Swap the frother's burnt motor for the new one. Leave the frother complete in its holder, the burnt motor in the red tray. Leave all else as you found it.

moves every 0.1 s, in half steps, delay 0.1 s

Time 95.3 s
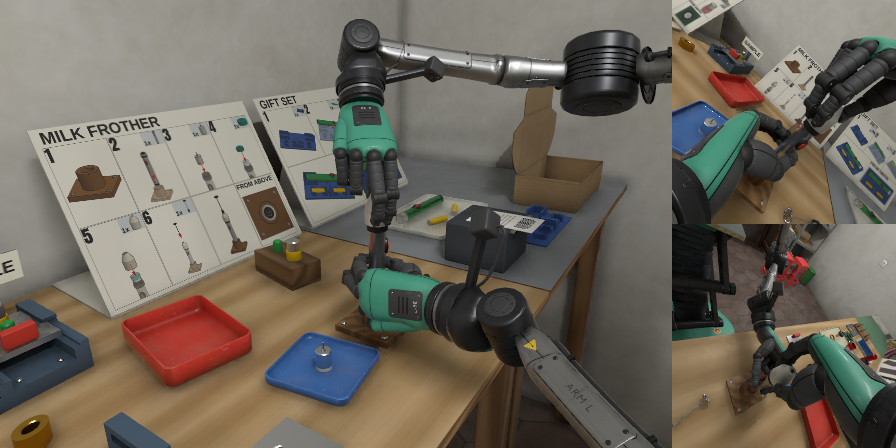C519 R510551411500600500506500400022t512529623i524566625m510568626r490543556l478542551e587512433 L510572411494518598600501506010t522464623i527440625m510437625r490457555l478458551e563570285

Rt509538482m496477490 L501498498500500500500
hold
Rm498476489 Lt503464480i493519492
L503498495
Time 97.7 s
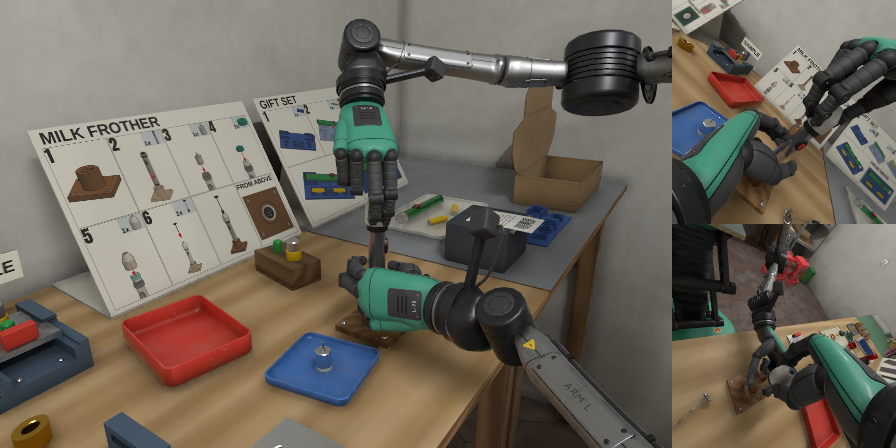C519 R510551411500600500505500400023t515527624i522566625m506566625r490543556l478542551e587512433 L510572412494518598600502505027t515474624i523432625m507432625r490459564l478460558e562570286

Rt503534486 Lr500501501
R500500500t504535485i498482493m499483492 L502498497r500501501
R500502500t504536484i498481493 L502500492l500501501
Rt505537484m499482492 L503502490501500498500
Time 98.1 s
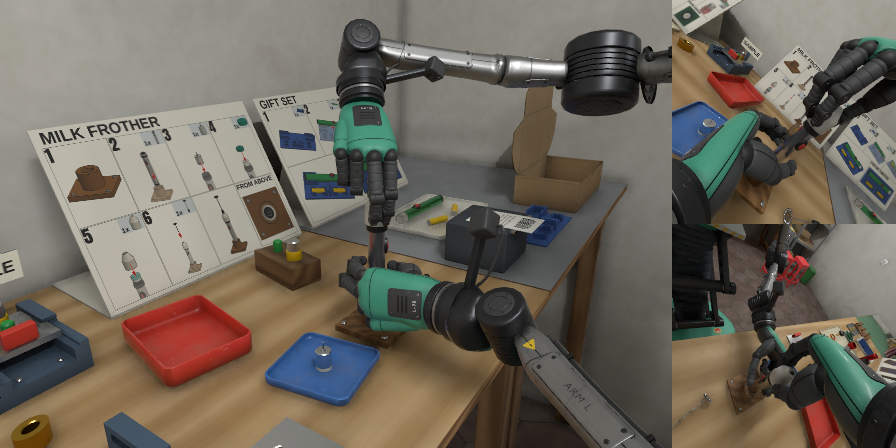C519 R510551411500600500505500400023t514527624i522565625m507566625r490543556l478542551e587512433 L510572412494518598600502505026t515474624i523432625m507432625r490460566l479460559e562570286

R501502498 L502502492
R501502498t505538483i498480493
Rt505539482i498480492m499481491
Rt505540482i498479492 L500500500
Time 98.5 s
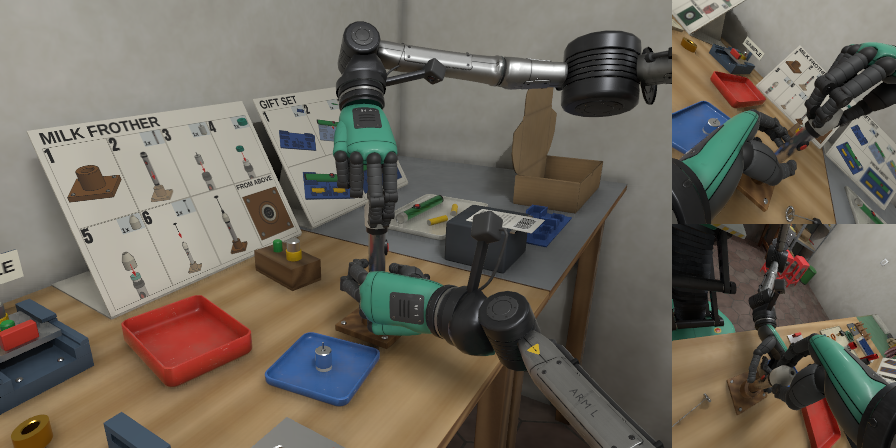C519 R510552411500600500505500400023t514527624i522565625m507566625r490543556l478542551e587513433 L511572410494517598600501505027t515474624i523432625m507432625r490460566l478461560e563570284

Rt506540481m499480491
Rt506541480m499480490
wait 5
R498500499
hold
hold
hold
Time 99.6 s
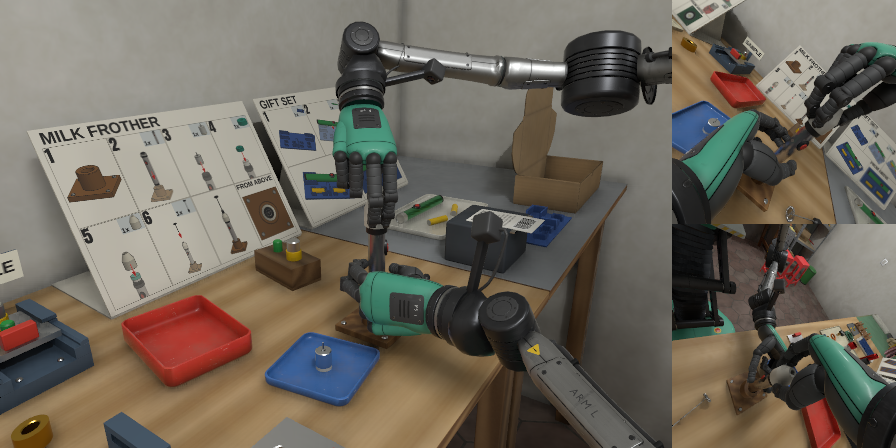C519 R510552411500600500505500400023t514528624i523565625m506566625r490543556l478542551e587513433 L511572410494517598600501505027t515474624i523432625m507432625r490460566l478461560e563570284

L498500499t500496500i500504500m500505500
L497500496
L496500495t500496500i500505500m499500500
L497500496t500496500i501500500m500498500
Lt500501500i500501500m500502500
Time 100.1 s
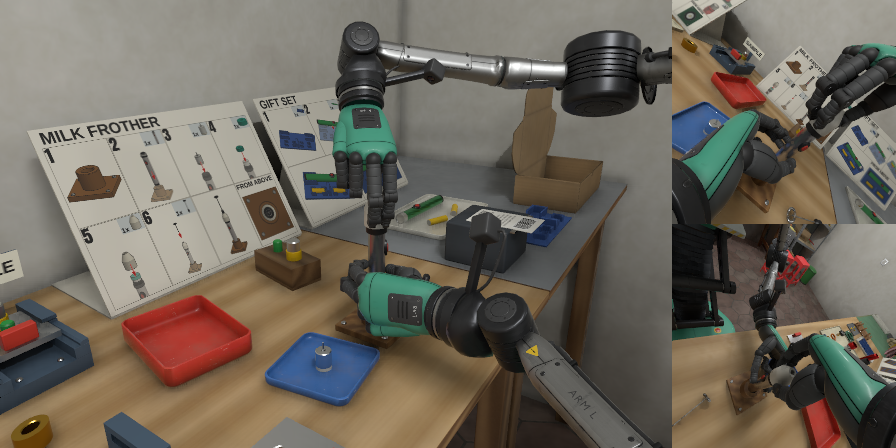C519 R510552411500600500505500400022t514528624i523565625m506566625r490543556l478542551e587513433 L510572410494517598600501505021t515471624i524435626m507435626r490460566l478461560e563570284

Lt501486496i499507498m500509497r500500499l501500499
Lt503473489i498515495m499516494r500500497l501500497
Lt504463482i497519493m499519491
Lr500500497l501500497
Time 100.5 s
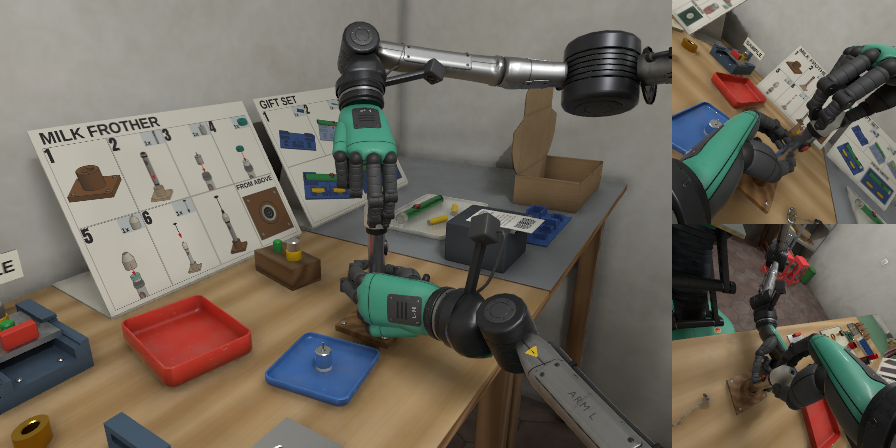C519 R510552411500600500505500400022t514528624i523565625m506566625r490543556l478542551e587513433 L510572410495517598600501505017t515469624i524437625m506437625r490460565l479461559e563570284

L499498497i497519493r500500497l501500497
hold
Lr500500497l500500498
Lr500500497l500500498
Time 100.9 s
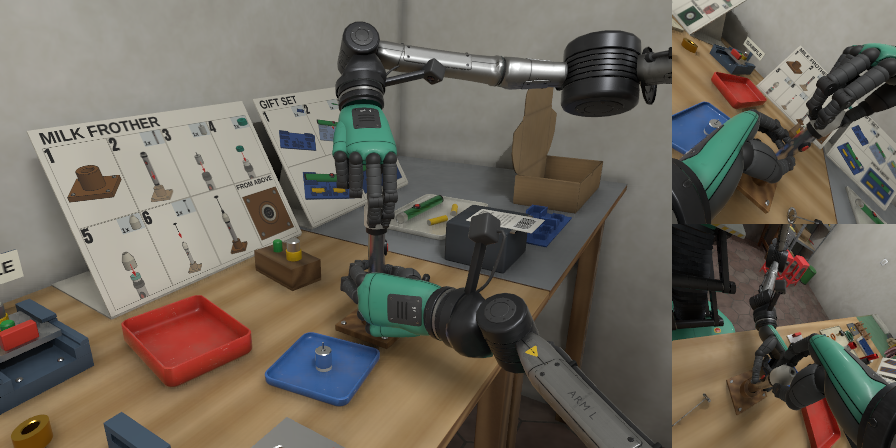C519 R510552411500600500505500400022t514528624i523565625m506566625r490543556l478542551e587513433 L510572410494517598600501505016t516468624i524437625m507437625r490460561l480461555e563570284

hold
hold
Lr500499498l500499499
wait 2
Lr499499499l500499499
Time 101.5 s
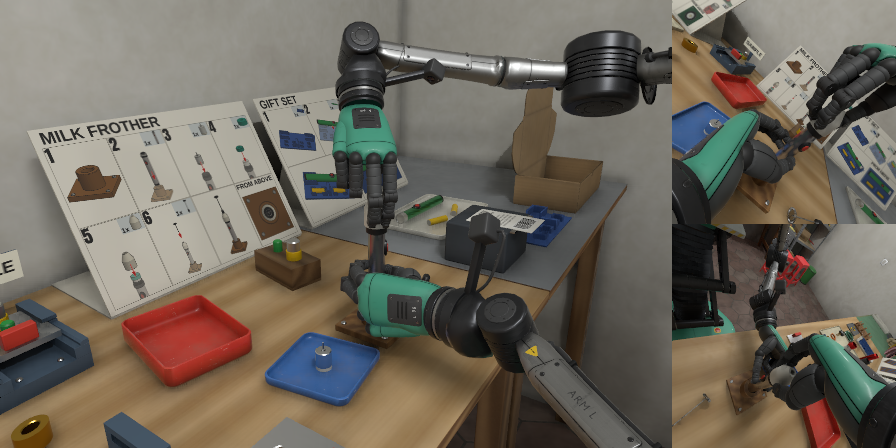C519 R510552411500600500505500400022t514528624i523565625m506566625r490543556l478542551e587513433 L510572410494517598600501506016t516468624i524437625m507437625r490459557l479460552e563570284

R500498500
R500496500
R500494500 Lr500498499l500499499
hold
R500492500
L499500497
R501492498
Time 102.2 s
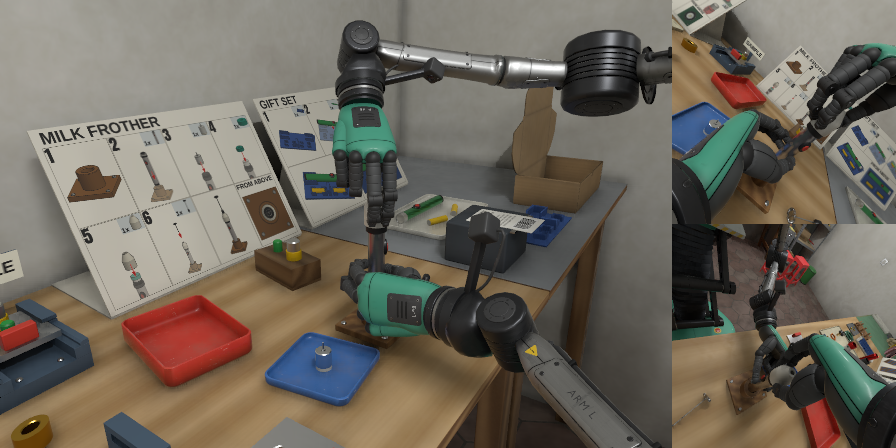C519 R510551411500600500505500400023t514528624i523565625m506566625r490543556l478542551e587512433 L510572410494517598600501505016t516468624i524437625m507437625r490457556l478458551e563570284

R501492498
R501490498
hold
hold
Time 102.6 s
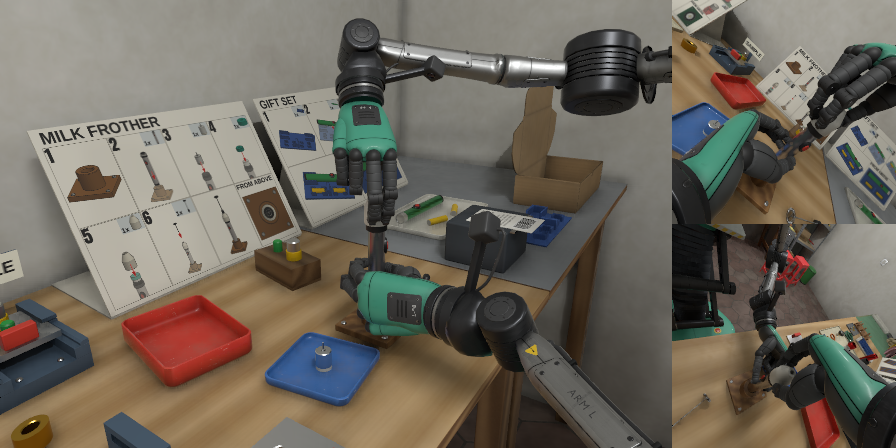C519 R510551411500600500505500400023t514528624i523565625m506566625r490543556l478542551e587512433 L510572410495517598600501505016t516468624i524437625m508437625r490457556l478458551e563570284

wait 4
R503498499t503522493i499489497m500489496
R503502499t500499500i500499500m500499500
R502506501i500501500m500501500 L498504499
R500508500t500499500i499502500m500501500
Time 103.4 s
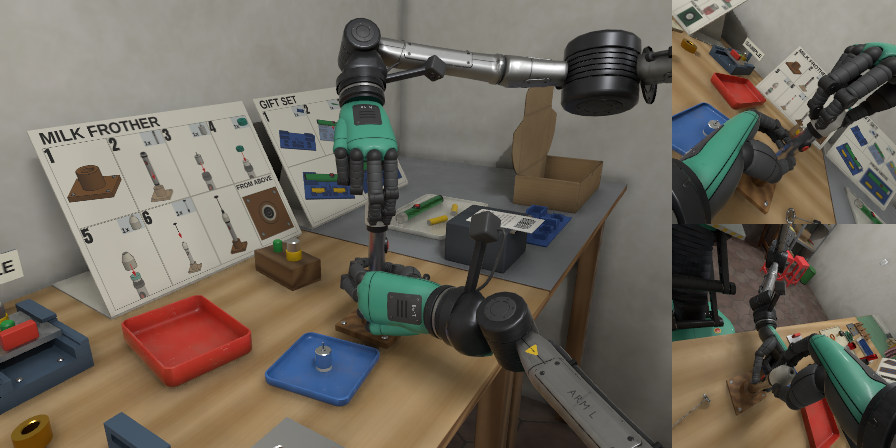C519 R510551411500600500505500400024t515527624i523566625m506566626r490543556l478542551e587512433 L510572410495517598600501505016t516468624i524437625m508437625r490457556l478458551e563570284

Rt500499500i499502500m500502500
Rt500498500i500502500m500502500
Rt500491500i500509500m500508499r500499504l501498502 L500498500
Rt501492500i501508500m500509499l500499503
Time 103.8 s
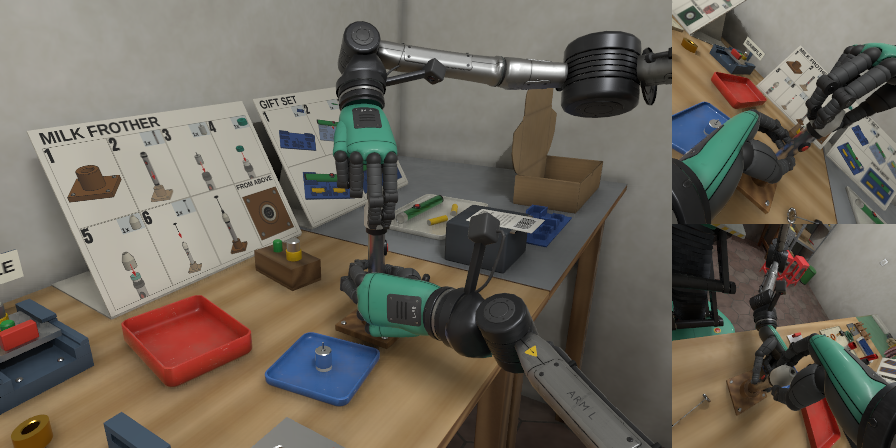C519 R510552411500600500505500400029t514525624i523569625m506569626r490543556l478542551e587513433 L510572410495517598600501505016t516468624i524437625m507437625r490457556l478458551e563570284

Rt501495500i501505500m500506499r500498507l501498506
Rm500501500l500499504
Rr500500503
R502500501500518500500r500500502l500500502
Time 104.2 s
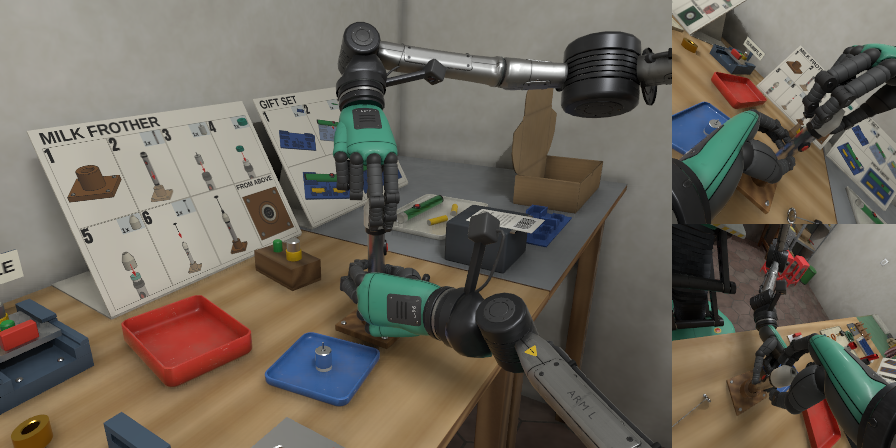C519 R510552411500600500505500400044t515518624i524576625m506577625r490541563l479540556e587513433 L510572410494517598600501506016t516468624i524437625m507437625r490457556l478458551e563570284

R502500501500552500500r500500502
R501500503500578500500
R502500501500588500500l500500501e571526561
R500498500499590502500r500499501
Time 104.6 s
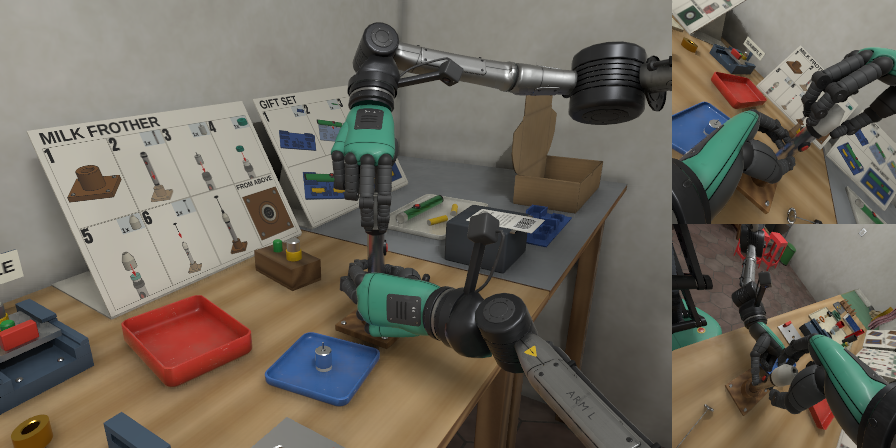C519 R510552411500600501475501403043t515518624i524576625m506576625r490541565l478540558e594517440 L510572410495517598600501505016t516468624i524437625m507437625r490457556l478458551e563570284

R501498498499590502500
R501498498499588502500l501500501
R501498498497588501500l501499501
R501498498497590501500
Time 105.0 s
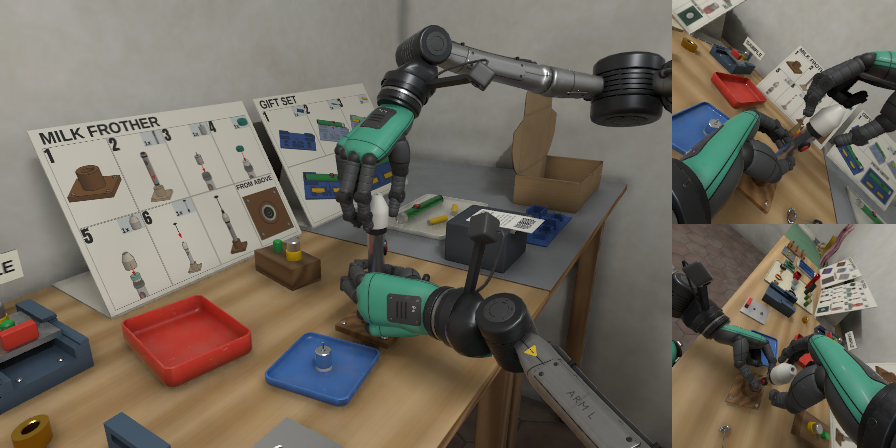C519 R510552411500600501423501436043t515518624i524576625m506576625r490540566l478540559e606520449 L510572410495517598600501505016t515468624i524437625m507437625r490457556l478458551e563570284

R499498497500590500500
R498500499500590500500
R498500499500590500500e481492489
R498500499500590500500
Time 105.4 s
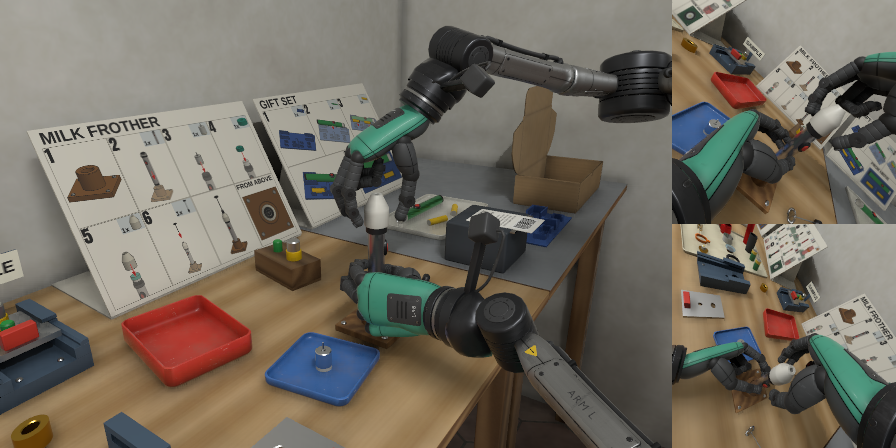C519 R510552411500600500400500492043t515518624i524576625m506576625r490540566l479539560e609519451 L510572410495517598600501505016t515468624i524437625m507437625r490457556l478458551e563570284

R498498499500590500500
R501500498500572500500
R500500500501538498500
hold
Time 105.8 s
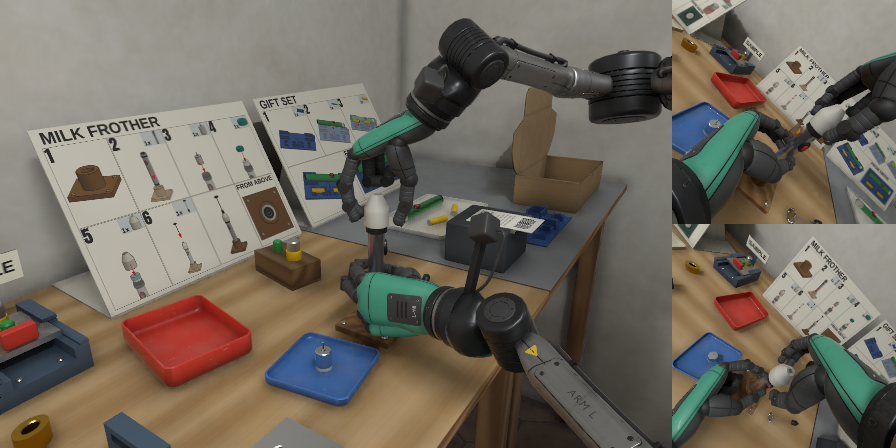C519 R510552410499600499413499549043t515518624i524576625m506576625r490540566l479539560e602519447 L510572410494517598600501505016t515468624i524437625m507437625r490457556l478458551e563569284

hold
hold
R499500502t500505500i500495500m500495500
hold
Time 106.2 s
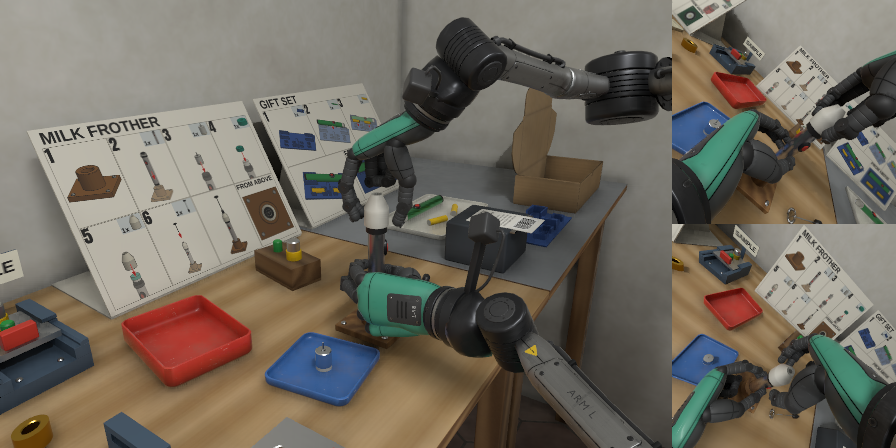C519 R510552411500600500415500553043t515518624i524576625m506576625r490540566l479539560e601519446 L510572410494517598600501505016t515468624i524437625m507437625r490457556l478458551e563569284

R499500502i500495500m500495500
Rt500504500i500495500m500495500
Ri500495500m500495500
Rt500503500i500495500m500495500
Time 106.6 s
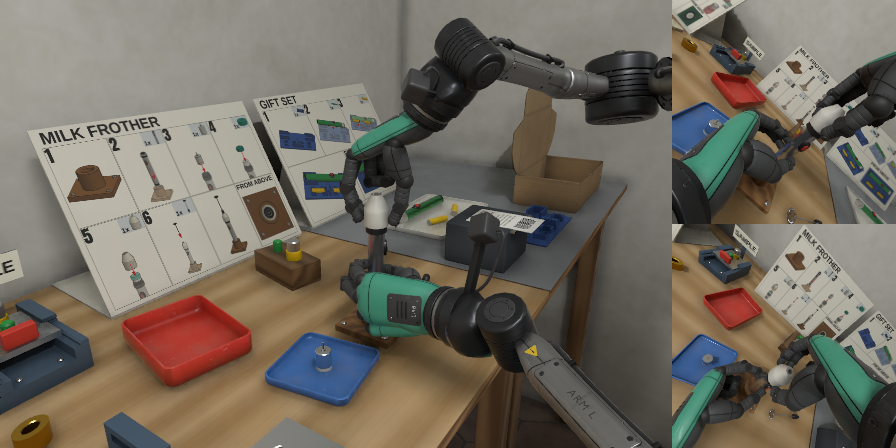C519 R510552411500600500415500553030t515523624i524569626m506569625r490540566l479539560e601519446 L510572410494517598600501505016t515468624i524437625m507437625r490457556l478458551e563569284

Rt500504500i500494500m500495500
Rt500499500i500499500m500495500
Rm500495500
Rt500505499i499495499m500499499
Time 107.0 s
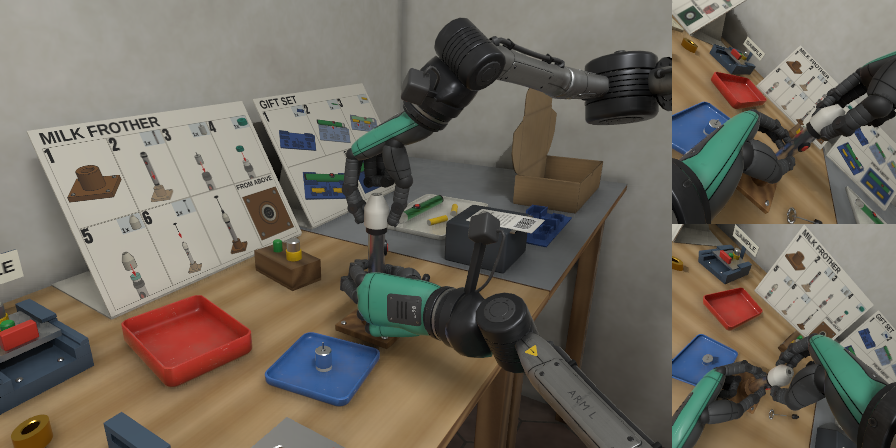C519 R510552411500600500415500553027t515523625i524566626m506563626r490540566l479539560e601519446 L510572410495517598600501505016t515468624i524437625m507437625r490457556l478458551e563569284

Rt501516497i499491498m500496498r500501498l500501498
Rt501522495i498489497m500493497r500500497l501500497
Rt502520495m500493497
Rt502520495i498488497m500492497r500500497l501500497
Rt502520494i499487496r500500497
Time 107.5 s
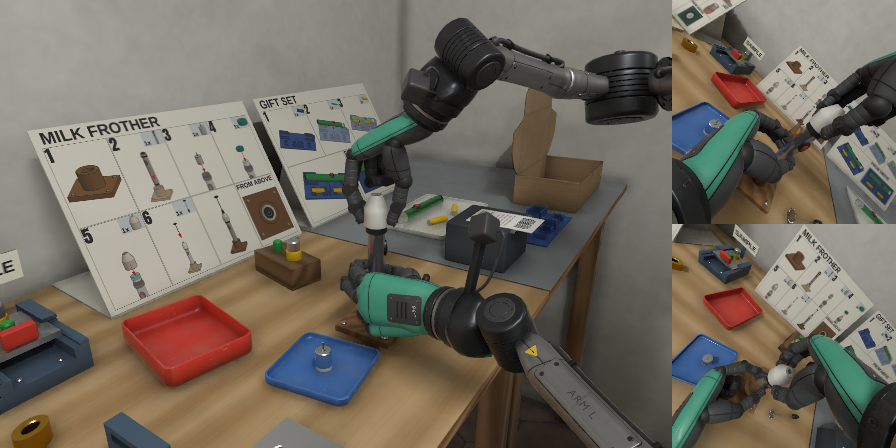C519 R510552411500600500415500553023t515526624i524565626m506563625r490540563l479539557e601519446 L510572410494517598600501505016t515468624i524437625m507437625r490457556l478458551e563569284

Rl500500498
Ri498487496r500500497l500500498
hold
Rr500500497l500501498
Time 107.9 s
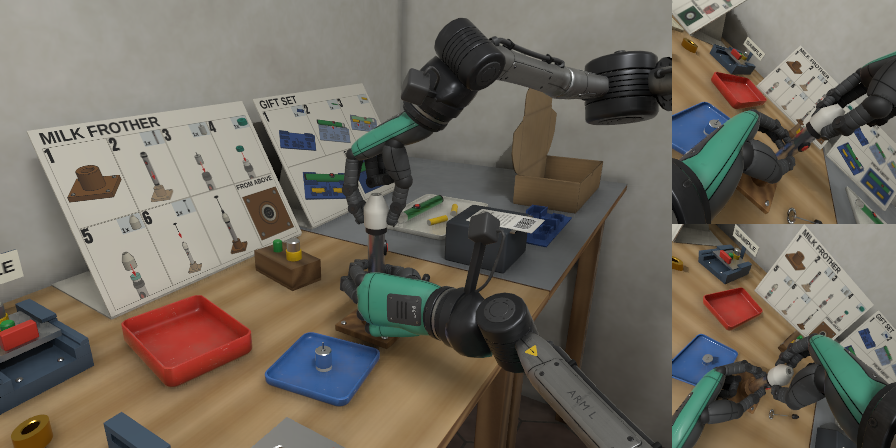C519 R510552411500600500415500553023t515526624i525565626m506562625r491540560l479539554e601519446 L510572410494517598600501506016t515468624i524437625m507437625r490457556l478458551e563569284

hold
Rt503521494m500491496r499501498l500501498
R500500500500492500500t503522494i498486496
R500498500500476500500l500501499
R502498501500464500500r500502499
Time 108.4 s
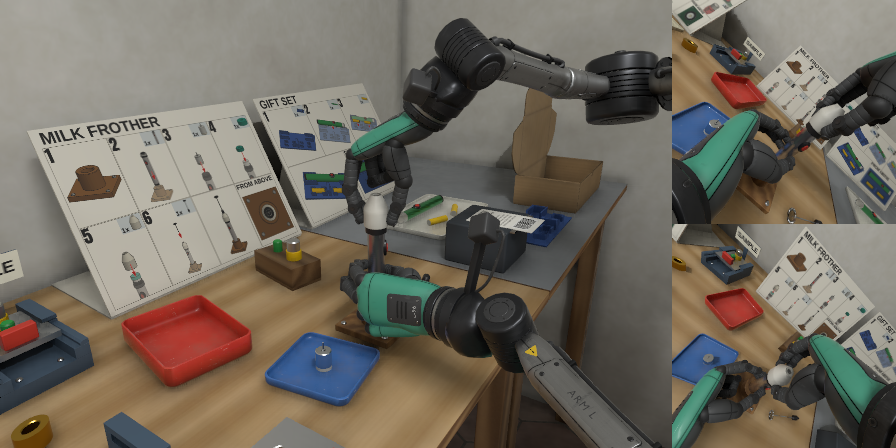C519 R510552411500600500413500550023t515526624i524565626m507562625r490541557l479541552e601519446 L510572410494517598600501506016t515468624i524437625m507437625r490457556l478458551e563569284

R503498499500460500500 Lt505465484m498518492
R501498498500458500500e522494517
R499498497500458500500
R500498500500458500500t502523493i497485495m499490496r500501499
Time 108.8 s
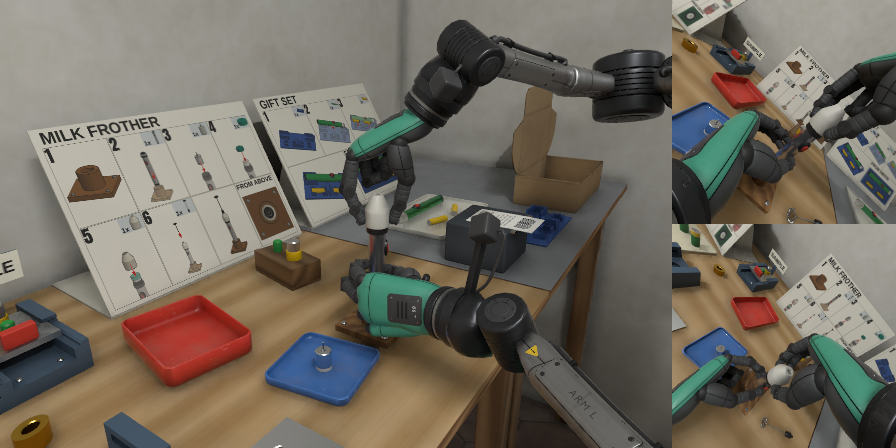C519 R510552411500600500403500523023t516526624i525565626m507562625r490542556l478541551e605519449 L510572409494517598600501506016t515468624i524437625m507437625r490457556l478458551e563569284

R500498500499458502500t503524492
R500498500499458502500t503526492i497484495m499489496l500501500
R500498500500460500500t503526491
R501498498500460500500
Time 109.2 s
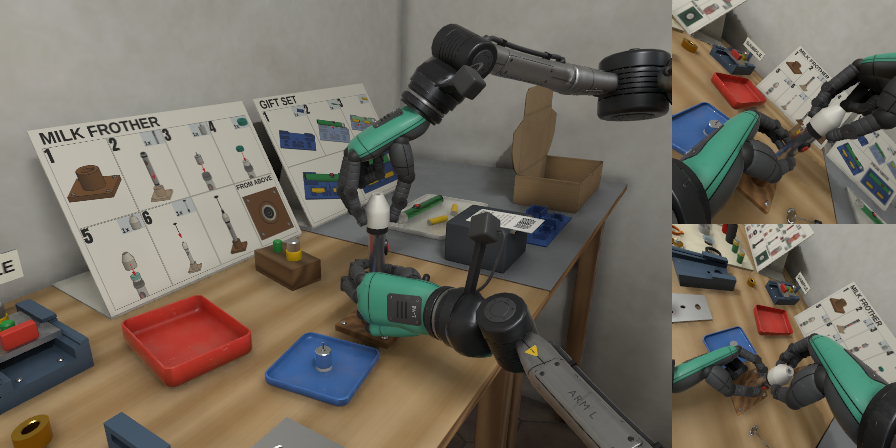C519 R510552411500600500400500494023t516526624i524565626m506562625r490543556l478542551e608518451 L510572410494517598600501506016t515468624i524438625m507437625r490457556l478458551e563569284

R501498498500458500500
R501498498498458499500
R501498498498458499500
R501498498500458500500
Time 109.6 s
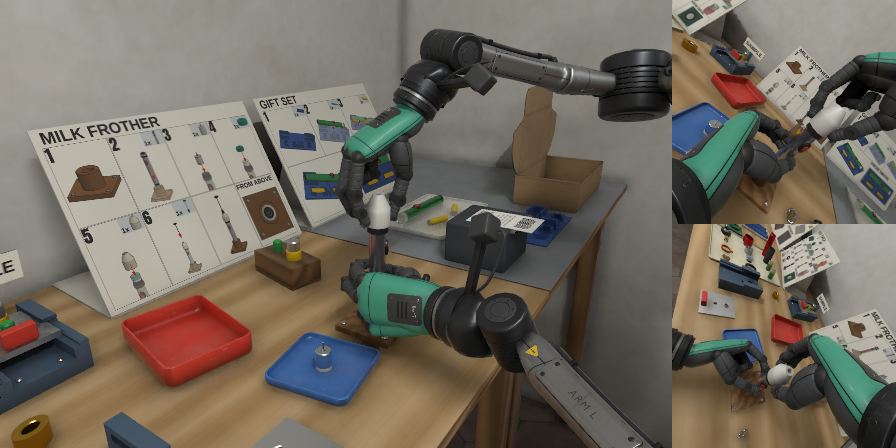C519 R510552411500600500406500466023t516526624i524566626m506562625r490543556l478542551e609518451 L510572410494517598600501506016t515469624i524438625m507437625r490457556l478458551e563569284

R501498498500458500500
R501498498500458500500
R501498498500458500500
R500498500500460500500
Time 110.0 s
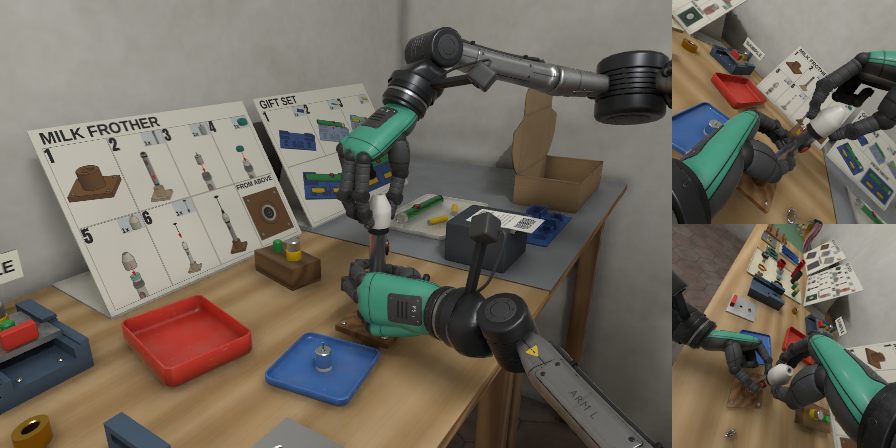C519 R510552411500600500420500440023t516526624i524566626m506562625r490543556l478542551e607519450 L510572409494517598600501505016t515469624i524438625m507438625r490457556l478458551e563569284

R500498500500460500500e479492488
R502498501500458500500
R502498501500458500500
R503498499500458500500
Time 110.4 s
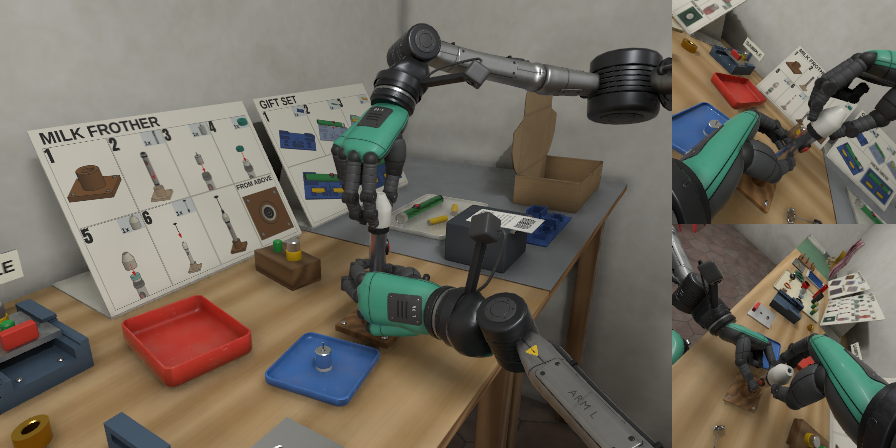C519 R510552411500600500440500420022t516526624i524566626m506562625r490543556l478542551e603518447 L510572410494517598600501505016t515469624i524438625m507438625r490457556l478458551e563569284

R501498498500460500500
R500498500501460498500t502525492i498483494m500489495
R500498500501458498500
R500496500500458500500
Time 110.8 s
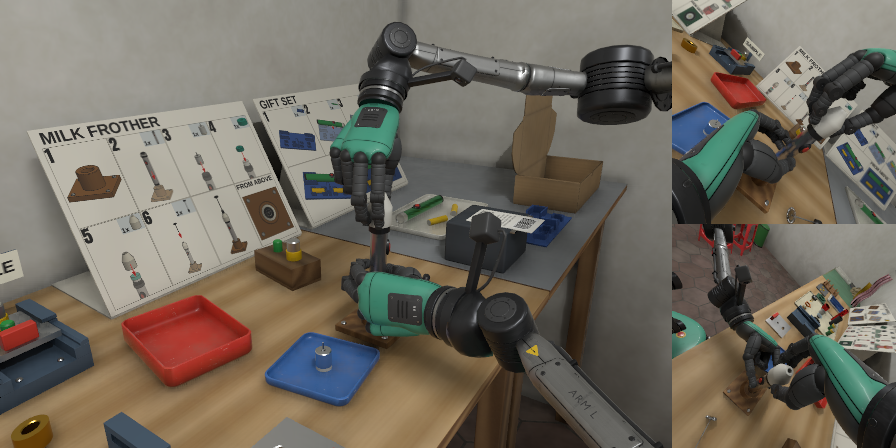C519 R510552411500600500465500406022t515526624i524566626m506562625r490543556l478542551e597517443 L510572410494517598600501505016t515469624i524438625m507438625r490457556l478458551e563569284

R503498499500458500500
R503496499500460500500
R503496499502460501500
R500496500500468500500
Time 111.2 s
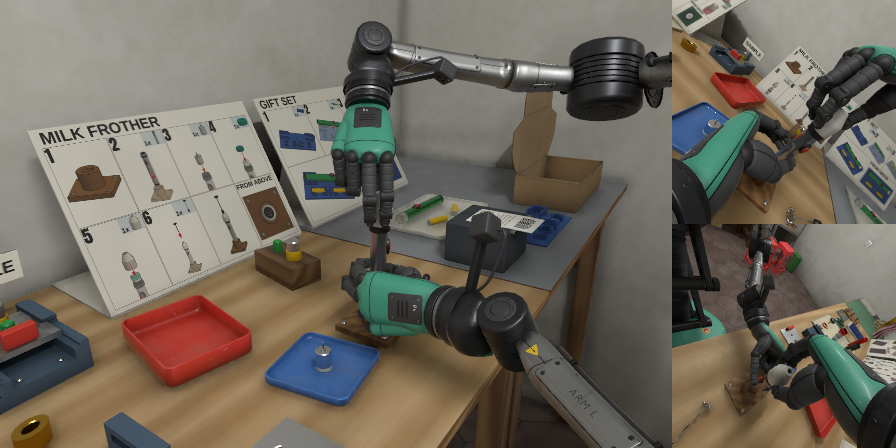C519 R510551411500600500494500400022t515526624i525565626m506562625r490543556l478542551e590515437 L510572410495517598600501505016t515469624i524438625m507438625r490457556l478458551e563569284

R500496500501482498500 Lt505463482i497516493
hold
R503498499
hold
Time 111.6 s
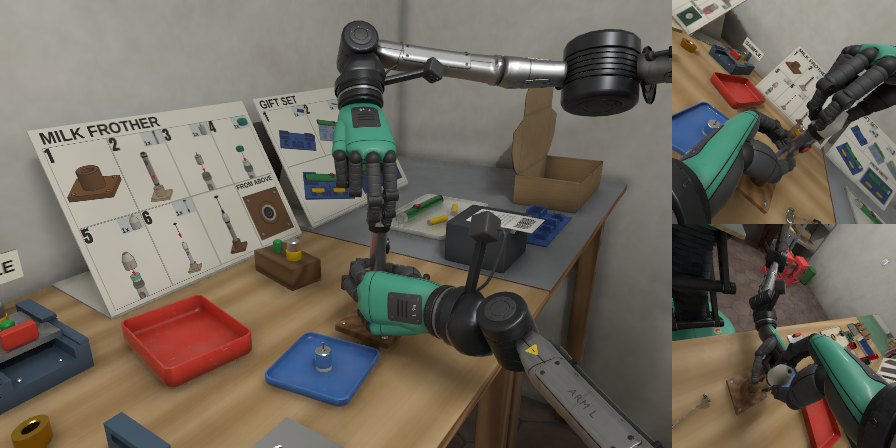C519 R510551411500600500505500400022t515526624i525565626m506562625r490543556l478542551e586512433 L510572410495517598600501505016t515469624i524438625m507438625r490457556l478458551e563569284

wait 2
R500500500t502513497i498492498m500495498
Rt501500500i500499500m500499500
R502500501t500499500i500501500m500501500
Rt500499500i500502500m500502500
Rt500499500i500502500
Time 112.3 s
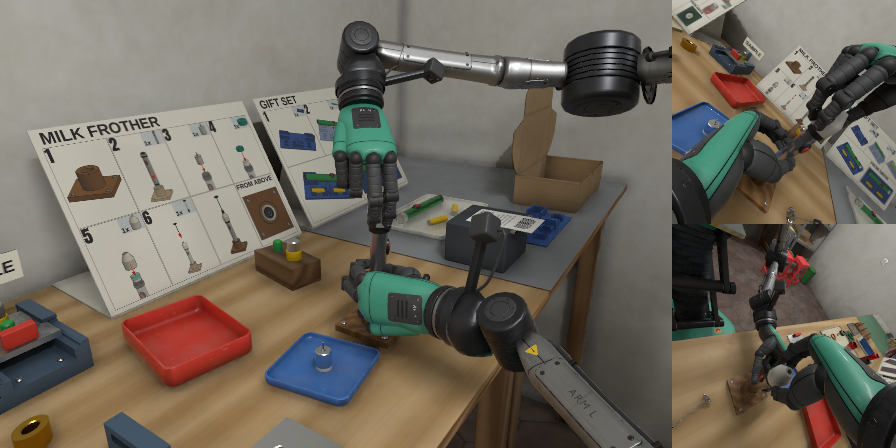C519 R510552411500600500505500400026t514524625i525567626m506564626r490543556l478542551e587512433 L510572410495517598600501505016t515469624i524438625m507438625r490457556l478458551e563569284

Rt500498500i500502500m500502500
Rt500493499i500507499m500510499r500498504l501498502
Ri499508499m500513499l500499503
Rt501496500m500512499r500498507l501498505
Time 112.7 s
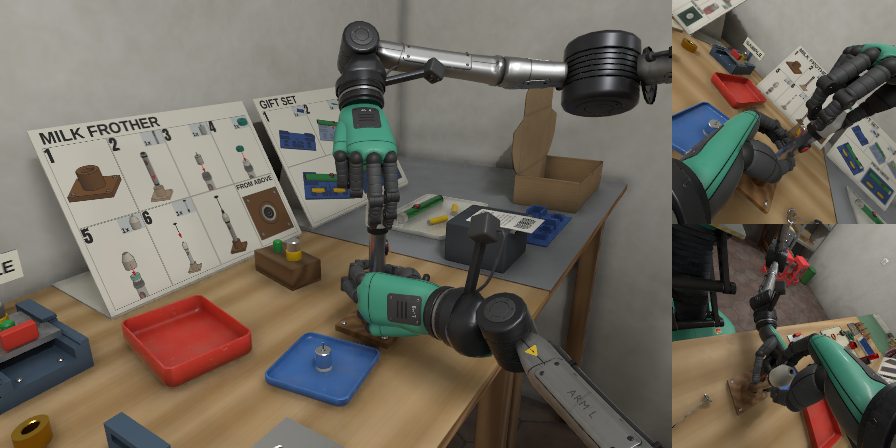C519 R510551411500600500505500400036t514520624i525571626m506570625r490542558l478541552e587513433 L510572410494517598600501506016t515469624i523438625m507438625r490457556l478458551e563569284

R500500500500508500500i499502500m500504500l500499504
R500500500500538500500t501501500m500498500r500499504e534514537
R500500500500568500500t500501500l500500502
R502500501499586502500r500500502l500500502
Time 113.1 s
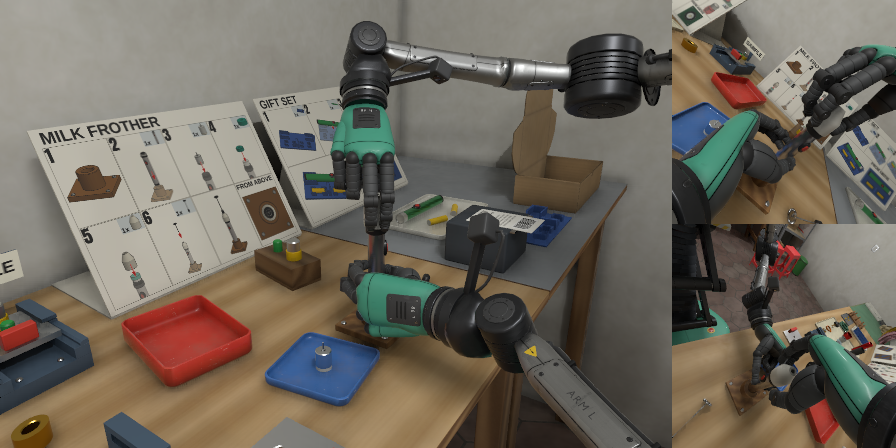C519 R510552411501600501489501401043t515518624i523575625m506577625r490540564l478540557e589514436 L510572410495517598600501505016t515469624i523438625m507438625r490457556l478458551e563569284

R502498501499590502500r500500502
R501498498499590502500
R501498498499590502500l501500501e555500540
R501498498499590502500l501499501
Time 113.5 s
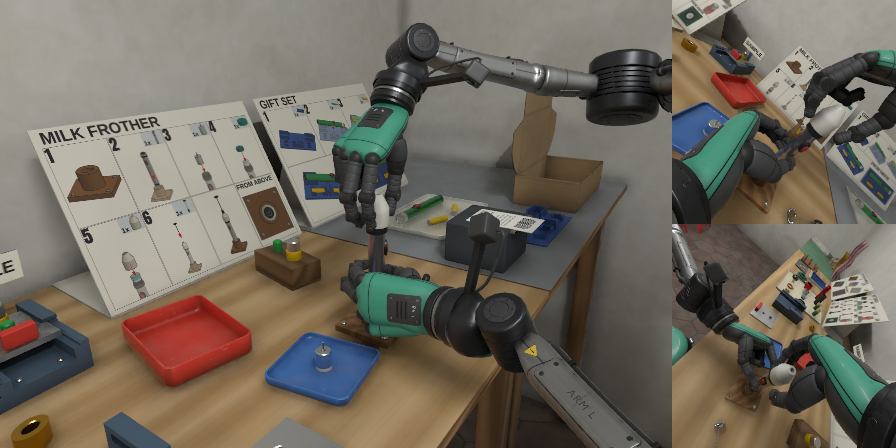C519 R510552411500600501433501426042t515518624i523575625m506575625r490540566l478540559e603519447 L510572410494517598600501505016t515468624i523438625m507437625r490457556l478458551e563570284

R501498498499588502500
R499498497500588500500
R498498499500590500500
R500498500500590500500
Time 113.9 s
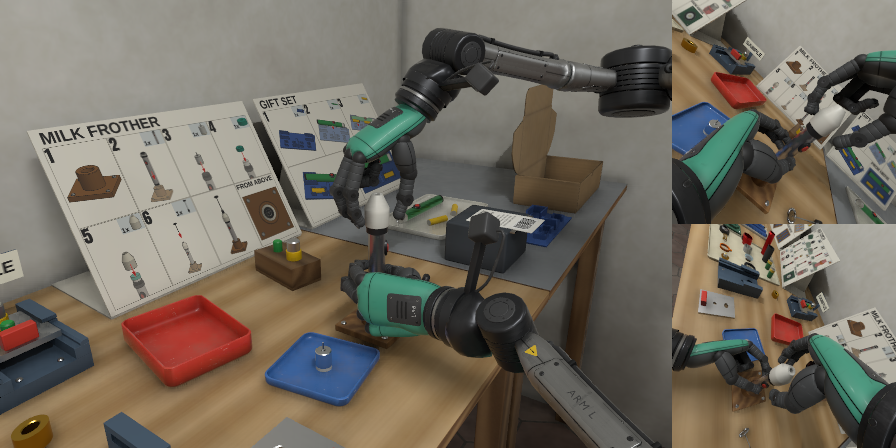C519 R510552411500600500402501478042t515518624i523575625m506575625r490540566l479539559e609517452 L510572410494517598600501505016t515468624i523438625m507437625r490457556l478458551e563569284

R503500499499590502500
R502498501500590500500
R500500500500582500500e455498470
R498498499501552498500
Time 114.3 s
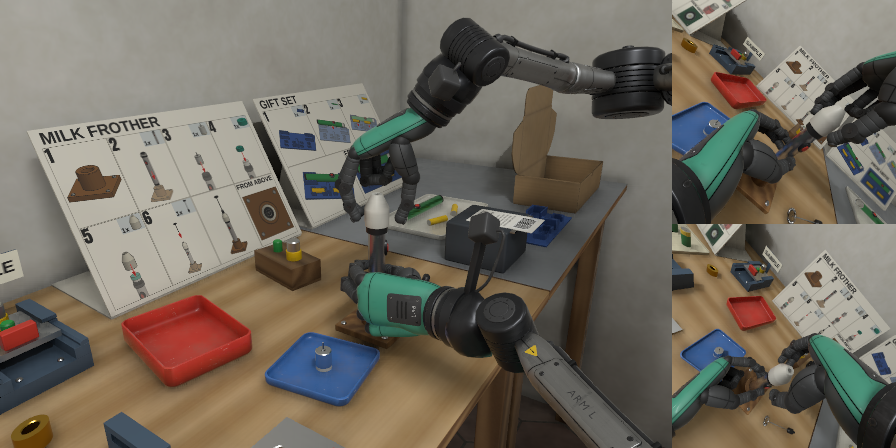C519 R510551411499600499408500539042t515518624i523575625m506575625r490540566l479539559e605517449 L510572410494517598600501505016t515468624i523438625m507437625r490457556l478458551e563570284

R500500500501522498500
hold
R502500501
Rt500499500i500501500m500501500
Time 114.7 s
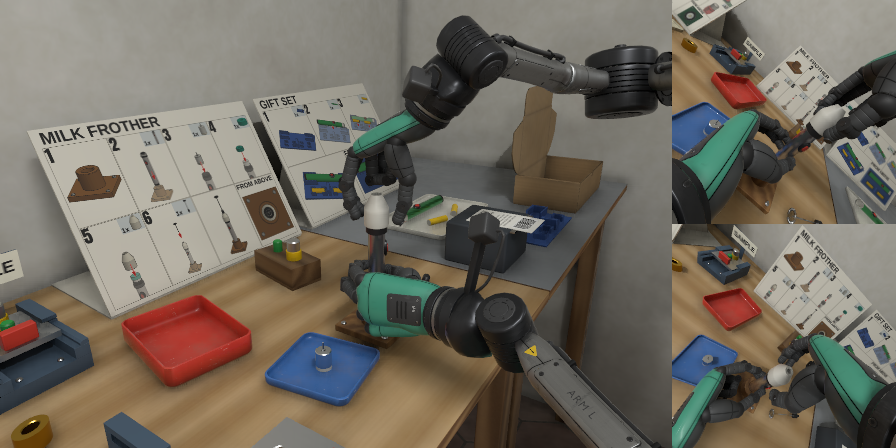C519 R510551411500600500415500553042t515518624i523575625m506575625r490540566l479539559e601517446 L510572410494517598600501505016t515468624i523438625m507437625r490457556l478458551e563570284

R501500498500494500500t500498500i500502500m500502500 L500502500t505461480i497519492m498519491
R501500498500486500500 L500504500t505460479i497520492
R503500499502478501500 L500506500
R503500499501472503500 L501508498m501518491
